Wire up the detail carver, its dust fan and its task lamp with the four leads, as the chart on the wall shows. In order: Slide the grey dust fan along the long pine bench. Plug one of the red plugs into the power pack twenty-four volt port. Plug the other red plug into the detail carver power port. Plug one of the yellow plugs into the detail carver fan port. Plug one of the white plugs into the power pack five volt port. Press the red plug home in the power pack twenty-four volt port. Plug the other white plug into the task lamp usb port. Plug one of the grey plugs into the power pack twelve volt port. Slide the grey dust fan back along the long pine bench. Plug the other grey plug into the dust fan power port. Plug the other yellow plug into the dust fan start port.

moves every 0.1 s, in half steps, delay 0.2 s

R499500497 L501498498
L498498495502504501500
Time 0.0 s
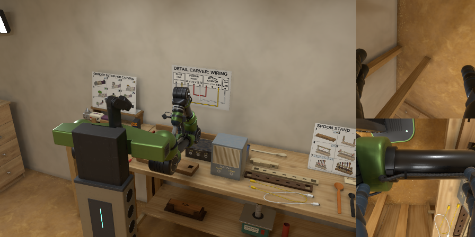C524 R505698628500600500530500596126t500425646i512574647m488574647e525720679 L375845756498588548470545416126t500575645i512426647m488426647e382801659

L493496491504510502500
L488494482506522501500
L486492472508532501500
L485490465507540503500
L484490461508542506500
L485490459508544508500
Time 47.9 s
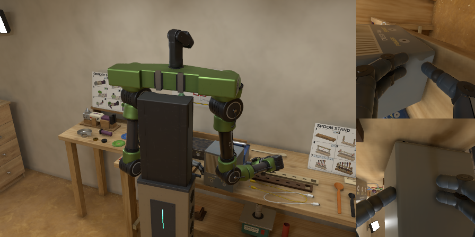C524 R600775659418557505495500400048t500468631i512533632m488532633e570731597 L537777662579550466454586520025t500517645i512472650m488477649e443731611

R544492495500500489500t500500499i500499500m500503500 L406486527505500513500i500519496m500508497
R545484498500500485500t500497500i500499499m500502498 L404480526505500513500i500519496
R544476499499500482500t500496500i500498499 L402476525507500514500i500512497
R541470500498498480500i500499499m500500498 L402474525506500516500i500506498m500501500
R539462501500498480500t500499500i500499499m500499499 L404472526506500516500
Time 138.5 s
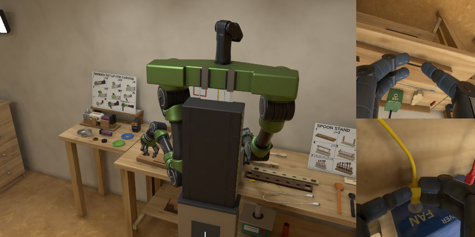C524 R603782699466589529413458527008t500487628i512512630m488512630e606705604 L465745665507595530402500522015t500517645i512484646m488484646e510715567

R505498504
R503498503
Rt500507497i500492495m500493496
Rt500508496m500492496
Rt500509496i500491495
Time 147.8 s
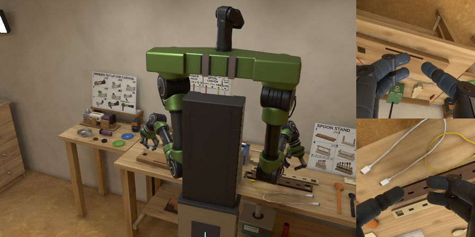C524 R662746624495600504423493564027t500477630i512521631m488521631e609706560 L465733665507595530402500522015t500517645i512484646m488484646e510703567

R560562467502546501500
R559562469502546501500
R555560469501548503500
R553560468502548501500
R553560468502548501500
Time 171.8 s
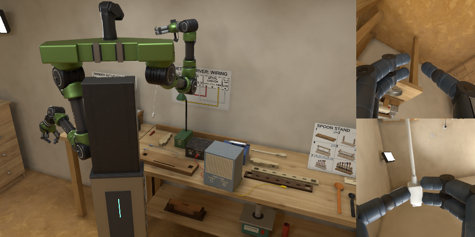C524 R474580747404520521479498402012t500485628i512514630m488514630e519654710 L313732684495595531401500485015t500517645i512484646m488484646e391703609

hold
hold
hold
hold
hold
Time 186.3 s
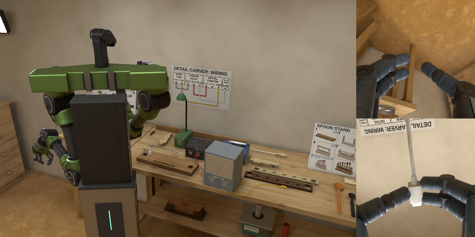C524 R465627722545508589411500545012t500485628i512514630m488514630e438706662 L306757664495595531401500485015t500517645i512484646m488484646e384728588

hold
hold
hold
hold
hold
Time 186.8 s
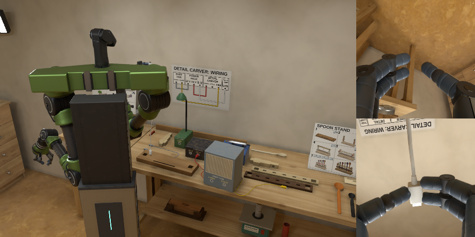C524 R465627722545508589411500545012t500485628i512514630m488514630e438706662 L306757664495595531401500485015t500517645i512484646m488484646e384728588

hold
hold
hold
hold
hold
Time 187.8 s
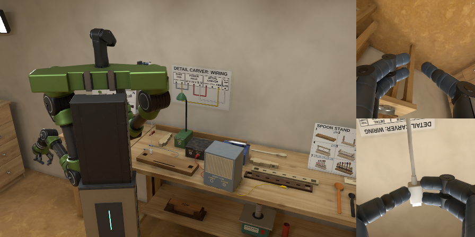C524 R465627722545508589411500545012t500485628i512514630m488514630e438706662 L306757664495595531401500485015t500517645i512484646m488484646e384728588

hold
hold
hold
hold
hold
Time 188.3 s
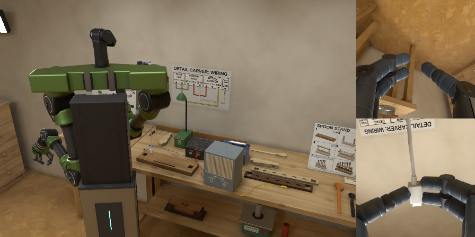C524 R465627722545508589411500545012t500485628i512514630m488514630e438706662 L306757664495595531401500485015t500517645i512484646m488484646e384728588

hold
hold
hold
hold
hold
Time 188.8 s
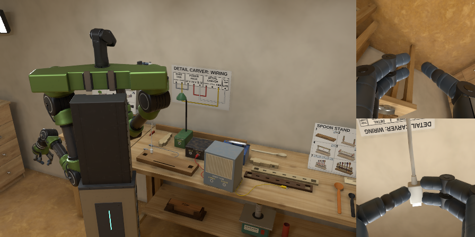C524 R465627722545508589411500545012t500485628i512514630m488514630e438706662 L306757664495595531401500485015t500517645i512484646m488484646e384728588

hold
hold
hold
hold
hold
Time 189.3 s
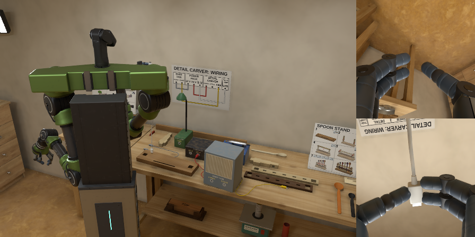C524 R465627722545508589411500545012t500485628i512514630m488514630e438706662 L306757664495595531401500485015t500517645i512484646m488484646e384728588

hold
hold
hold
hold
hold
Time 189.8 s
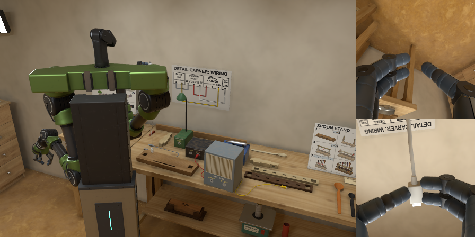C524 R465627722545508589411500545012t500485628i512514630m488514630e438706662 L306757664495595531401500485015t500517645i512484646m488484646e384728588

hold
R500510496
R497520492
R494528489
R495530487
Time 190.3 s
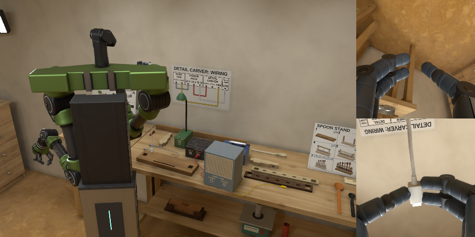C524 R464628722545508589411500545012t500485628i512514630m488514630e439707661 L306757664495595531401500485015t500517645i512484646m488484646e384728588

R493530486
R492528488
R495522491
R498514495
R502508496
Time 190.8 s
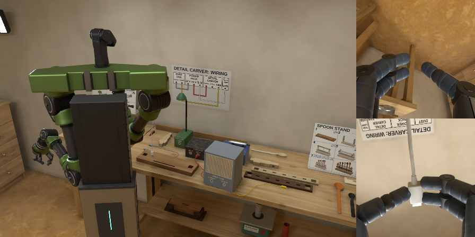C524 R463634720545508589411500545012t500485628i512514630m488514630e441711656 L306757664495595531401500485015t500517645i512484646m488484646e384728588

R502506496
R503504497
hold
R503502499
R503504499
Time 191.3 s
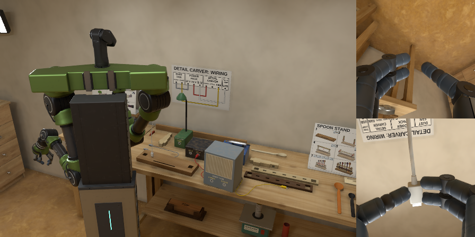C524 R463636720545508589411500545012t500485628i512514630m488514630e441712655 L306757664495595531401500485015t500517645i512484646m488484646e384728588

R501504498
R501504498
R502504496
R502504496
R503504497
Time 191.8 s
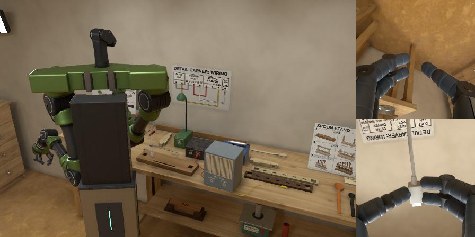C524 R462636720545508589411500545012t500485628i512514630m488514630e442712655 L306757664495595531401500485015t500517645i512484646m488484646e384728588

R503504497
R503504497
R503504497
R502504496
R502504496
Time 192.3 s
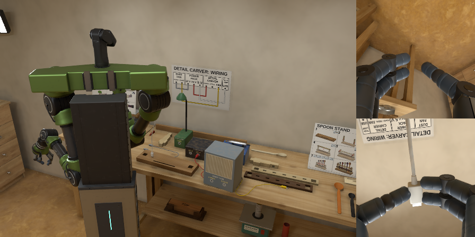C524 R463638720545508589411500545012t500485628i512514630m488514630e443713654 L306757664495595531401500485015t500517645i512484646m488484646e384728588

R502504496
R503504499
R503506499
R503506497
hold
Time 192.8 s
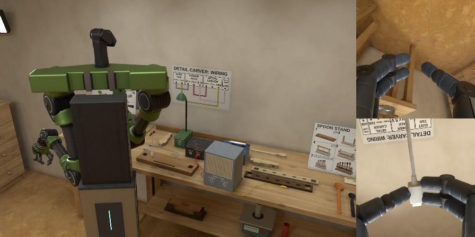C524 R462639720545508589411500545012t500485628i512514630m488514630e443714653 L306757664495595531401500485015t500517645i512484646m488484646e384728588

R502504496
R502504496
R502506496
R502506496
hold
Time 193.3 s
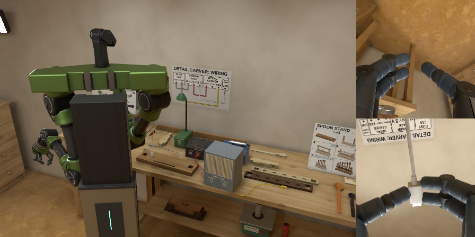C524 R462640720545508589411500545012t500485628i512514630m488514630e444714653 L306757664495595531401500485015t500517645i512484646m488484646e384728588

hold
hold
R509506508497500503500
R516512522491500505500
R530524537485500509500
R539534545481500509500
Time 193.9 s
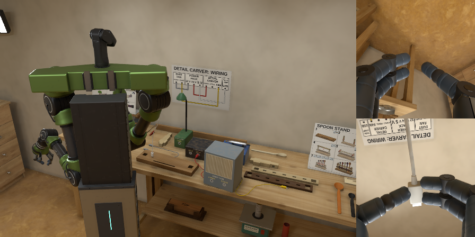C524 R463641721545509589411500545012t500485628i512514630m488514630e445715653 L306757664495595531401500485015t500517645i512484646m488484646e384728588

R548544540478500510500
R552550531480502511500
R552554520483502510500
R553558514483502510500
R555562509483502508500
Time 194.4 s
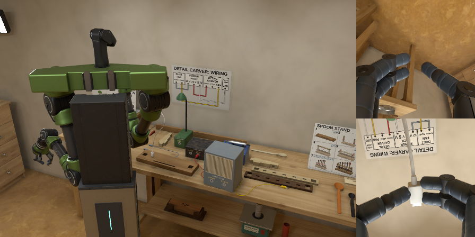C524 R471649729545523586411500546012t500485628i512514630m488514630e451714657 L306757664495595531401500485015t500517645i512484646m488484646e384728588

R559566506483504508500
R560566502483504508500
R560566498485504509500
R559564491484502511500
R557562483484502511500
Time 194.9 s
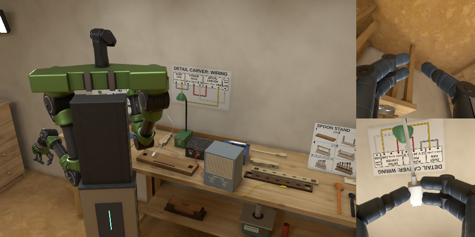C524 R482662731545535582412500548012t500485628i512514630m488514630e460718655 L306757664495595531401500485015t500517645i512484646m488484646e384728588

R556560481483500510500
R557560479483500510500
R557560479482500507500
R557560479483500508500
R559558480483500510500
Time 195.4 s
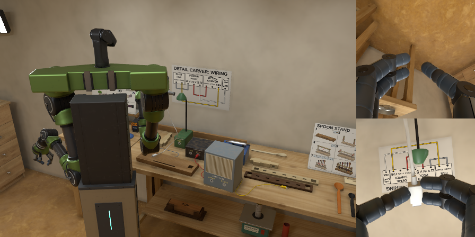C524 R493675728542547577412499548012t500485628i512514630m488514630e468723649 L306757664495595531401500485015t500517645i512484646m488484646e384728588

R559560480483500510500
R561558481483502510500
R560558482483502510500
R553548484485500509500
R543538486489500506500
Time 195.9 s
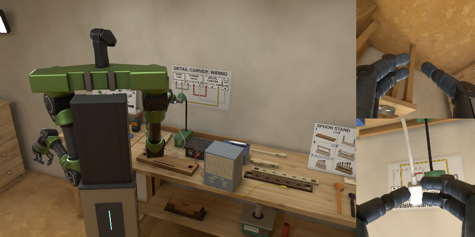C524 R505688724539559571412499548012t500485628i512514630m488514630e475725643 L307757664495595531401500485015t500517645i512484646m488484646e384728588

R526522490492500503500
R514510493
hold
hold
hold
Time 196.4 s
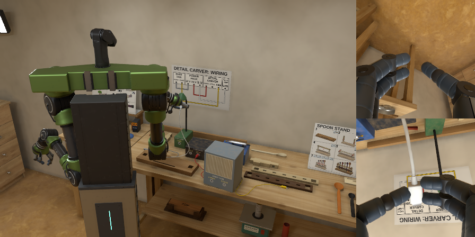C524 R512694722537565567413500548012t500485628i512514630m488514630e477726641 L307757664495595531401500485015t500517645i512484646m488484646e384728588

hold
hold
R499498497
hold
hold
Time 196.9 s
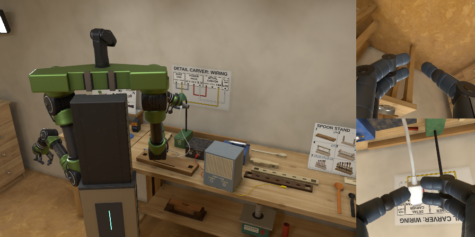C524 R512694722537565567413500549012t500485628i512514630m488514630e477726641 L307757664495595531401500485015t500517645i512484646m488484646e384728588

R507512494497498501500
R520526489495496502500
R535546480488496503500
R546560474482496507500
R550572469477498512500
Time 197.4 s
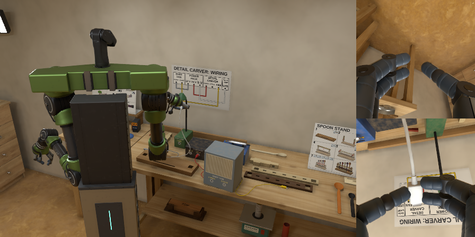C524 R513696722536566566412500548012t500485628i512514630m488514630e478727638 L306757664495595531401500485015t500517645i512484646m488484646e384728588

R552578470475498513500
R549580471474498515500
R549580473474498515500
R547582472473500517500
R547584472472500519500
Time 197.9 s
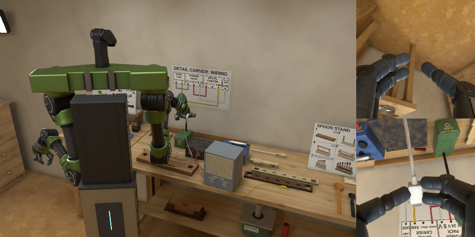C524 R523711716528579555411500546012t500485628i512514630m488514630e482729633 L307757664495595531401500485015t500517645i512484646m488484646e384728588

R545586472472500519500
R544588473473498517500t500508496i500492495
R542590473475496517500
R540590474476496516500
R537590475478494516500
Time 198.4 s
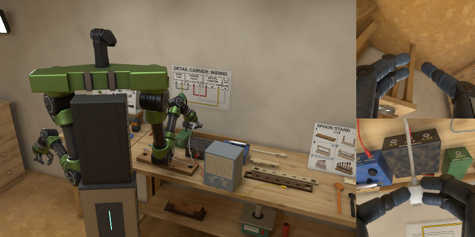C524 R531727711518589541411498545012t500485628i512514630m488514630e484729631 L307757664495595531401500485015t500517645i512484646m488484646e384728588

R535590476478494516500
R534592478478494516500
R533594479478494515500
R531596483481494514500
R530596491482494512500
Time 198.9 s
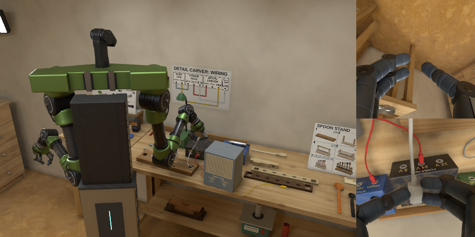C524 R539748706505597524410494542012t500485628i512514630m488514630e486729629 L307757664495595531401500485015t500517645i512484646m488484646e384728588

R528596497484494511500
R525596502484494511500
R522598505487496510500
R518596510488496508500
R512582512
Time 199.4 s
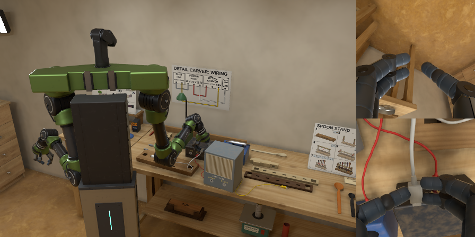C524 R545766705496599513409491539012t500485628i512514630m488514630e489728631 L307757664495595531401500485015t500517645i512484646m488484646e384728588

R507562509
R504536506
hold
R498506499
hold
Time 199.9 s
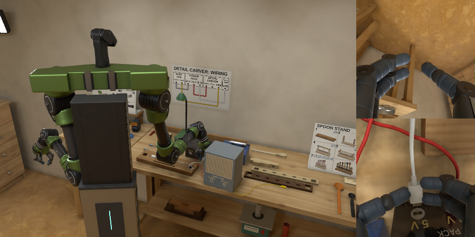C524 R547782707492599507408490538012t500485628i512514630m488514630e491727635 L307757664495595531401500485015t500517645i512484646m488484646e384728588

hold
hold
R503496503501500498500
R505494509502500496500
R505494513502500494500
R505496513
